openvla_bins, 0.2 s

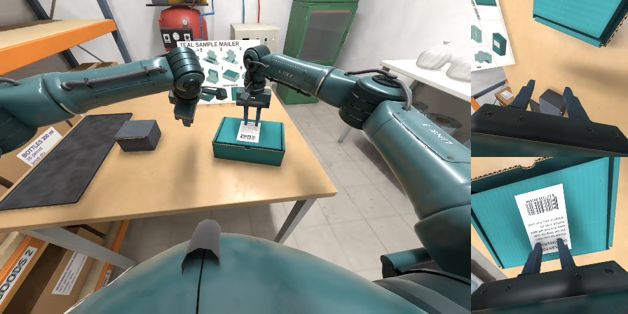R 60 -133 594, 0 69 72, -98 -13 12, 30. L -150 -138 508, -25 16 96, -15 97 -20, 57. Base. Camera 432, 0 -69 -72

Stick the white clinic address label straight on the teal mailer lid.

124 141 111 128 128 128 69 128 128 128 128 128 128 140 128 128 128
